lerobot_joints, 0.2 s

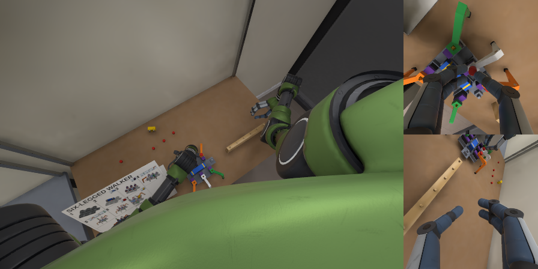R joints 45 25 58 0 -106 -117, 426 -457 184, 1 81 -59, 44 53 73, 27, tips 0 -22 146, 12 21 147, -12 22 147. L joints -53 -15 101 -19 -50 -150, 307 -37 110, -1 0 -100, 87 -50 -1, 11, tips 0 15 145, 12 -14 146, -12 -13 147. Torso joints 845. Base. Camera 87 -20 1006, 36 -12 -93, -32 -95 0
{"right_j1.pos": 45.4, "right_j2.pos": 25.3, "right_j3.pos": 58.3, "right_j4.pos": 0.1, "right_j5.pos": -106.4, "right_j6.pos": -116.7, "right_grip.pos": 21, "right_thumb_x.pos": 0.0, "right_thumb_y.pos": -22.5, "right_thumb_z.pos": 145.7, "right_index_x.pos": 11.5, "right_index_y.pos": 21.5, "right_index_z.pos": 147.2, "right_middle_x.pos": -11.5, "right_middle_y.pos": 21.6, "right_middle_z.pos": 147.1, "left_j1.pos": -53.1, "left_j2.pos": -15.1, "left_j3.pos": 101.2, "left_j4.pos": -18.8, "left_j5.pos": -50.4, "left_j6.pos": -149.5, "left_grip.pos": 9, "left_thumb_x.pos": 0.0, "left_thumb_y.pos": 15.0, "left_thumb_z.pos": 145.1, "left_index_x.pos": 11.5, "left_index_y.pos": -13.9, "left_index_z.pos": 146.5, "left_middle_x.pos": -11.5, "left_middle_y.pos": -13.3, "left_middle_z.pos": 146.6, "t1.pos": 845.0, "forward.pos": 0.0, "left.pos": 0.0, "turn_left.pos": 0.0}

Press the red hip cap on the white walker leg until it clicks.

{"right_j1.pos": 45.4, "right_j2.pos": 25.3, "right_j3.pos": 58.3, "right_j4.pos": 0.1, "right_j5.pos": -106.4, "right_j6.pos": -116.7, "right_grip.pos": 21, "right_thumb_x.pos": 0.0, "right_thumb_y.pos": -22.0, "right_thumb_z.pos": 145.1, "right_index_x.pos": 11.5, "right_index_y.pos": 21.6, "right_index_z.pos": 147.1, "right_middle_x.pos": -11.5, "right_middle_y.pos": 21.7, "right_middle_z.pos": 147.0, "left_j1.pos": -53.1, "left_j2.pos": -15.1, "left_j3.pos": 101.2, "left_j4.pos": -18.9, "left_j5.pos": -50.4, "left_j6.pos": -149.5, "left_grip.pos": 3, "left_thumb_x.pos": 0.0, "left_thumb_y.pos": 10.9, "left_thumb_z.pos": 145.1, "left_index_x.pos": 11.5, "left_index_y.pos": -9.0, "left_index_z.pos": 146.4, "left_middle_x.pos": -11.5, "left_middle_y.pos": -8.3, "left_middle_z.pos": 146.6, "t1.pos": 845.0, "forward.pos": 0.1, "left.pos": 0.1, "turn_left.pos": 0.0}
